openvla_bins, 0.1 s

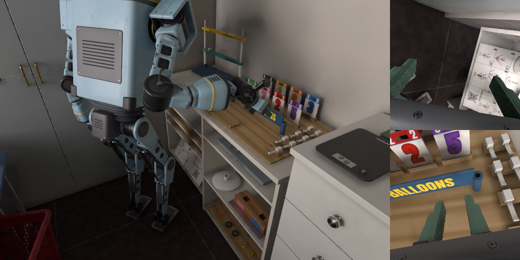R 299 -73 1090, 64 37 67, 50 46 -73, 30. L -507 72 1732, 47 45 76, 71 -71 -2, 110. Base. Camera 1435, -3 -84 -55

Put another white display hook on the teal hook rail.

126 141 114 127 129 128 69 128 128 128 128 128 128 255 128 128 128
